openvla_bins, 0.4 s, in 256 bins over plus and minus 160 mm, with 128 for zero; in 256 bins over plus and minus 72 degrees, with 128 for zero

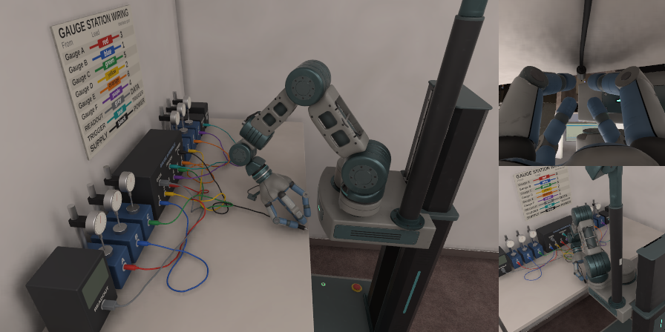R 152 156 1026, 65 76 5, 75 -65 6, 29, tips 0 -24 157, 24 0 157, 0 24 157, -24 0 157. Base. Camera 1566, 0 -85 -52

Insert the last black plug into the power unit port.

128 141 135 127 128 127 33 128 130 128 125 128 128 128 125 128 131 128 128 128 128 128
